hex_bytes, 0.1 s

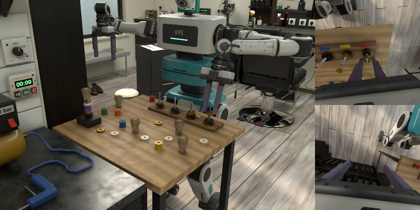R -295 362 1635, 0 100 0, 80 0 -61, 128. L 215 465 1109, -18 95 -24, 80 0 -60, 34. Base. Camera 542, 0 37 93, 100 0 0

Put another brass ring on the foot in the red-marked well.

8008008008008008000008127FA83F800800800D0C800800800
